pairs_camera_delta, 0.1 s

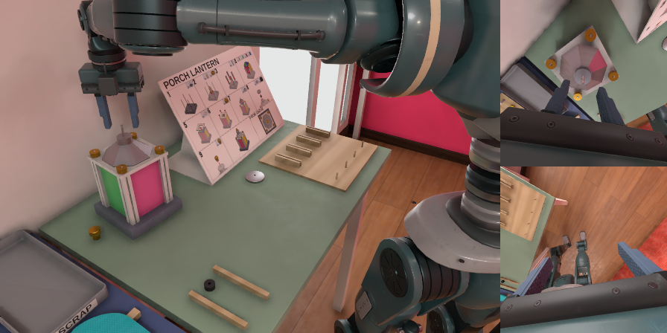R 580 -341 867, 0 83 55, 99 -8 12, 110. L -270 -94 810, 0 83 56, 100 -4 6, 46. Base. Camera 614, 0 -83 -55

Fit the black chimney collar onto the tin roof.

R: position x=+0 y=+0 z=+0 | L: position x=+14 y=+5 z=-24 rotation rx=+0.0 ry=+1.7 rz=+1.2 | base forward=+0 left=+0 turn_left=+0.0
